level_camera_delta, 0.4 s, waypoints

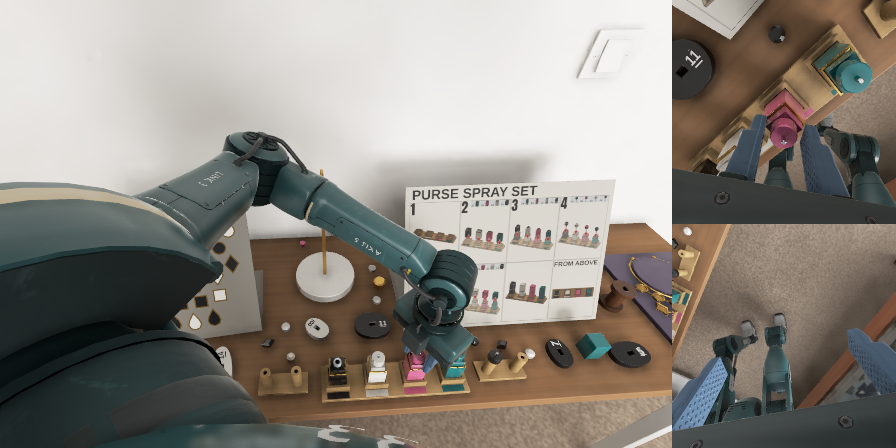R 410 212 10, 0 100 0, 74 0 -67, 110. L 143 538 261, -1 100 1, 61 1 -80, 32. Base. Head 42 42. Camera 625, 0 67 74, 100 0 0

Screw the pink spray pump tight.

R500500500 L500500500500399500500 B500500500 E500500
